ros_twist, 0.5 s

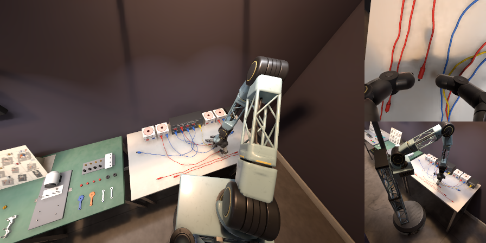R 521 -56 967, -8 -2 -100, 76 64 -8, 31, tips 0 -28 157, 30 122 159, 0 26 160, -30 125 157. Base. Head 6 53. Camera 14 210 1993, 60 6 -80, 10 -100 0

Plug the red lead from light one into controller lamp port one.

twist: {linear: {x: 0.001, y: -0.017, z: -0.028}, angular: {x: -0.07, y: -0.15, z: -0.12}}
gripper: {position: 0.031}
thumb: {thumb_x: 0.000, thumb_y: 0.000, thumb_z: 0.000}
index: {index_x: 0.000, index_y: 0.000, index_z: 0.000}
middle: {middle_x: 0.000, middle_y: 0.000, middle_z: 0.000}
ring: {ring_x: 0.000, ring_y: 0.000, ring_z: 0.000}
cmd_vel: {linear: {x: 0.000, y: 0.000}, angular: {z: 0.000}}
head: {pan: 0.00, tilt: 0.00}
